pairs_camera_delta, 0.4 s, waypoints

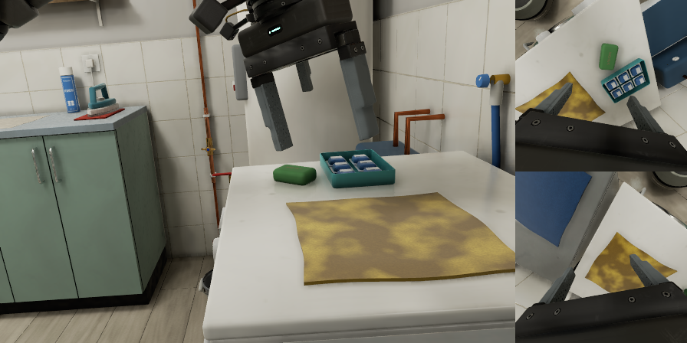R 63 -40 423, 28 94 18, -66 6 75, 100. L 56 -138 750, 28 89 36, 65 -45 61, 100. Camera 266, -7 -96 -28

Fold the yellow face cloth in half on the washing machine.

R: position x=+54 y=+19 z=+35 rotation rx=-7.6 ry=-22.5 rz=-13.0 | L: position x=+58 y=+48 z=-58 rotation rx=+7.9 ry=+26.0 rz=+1.1
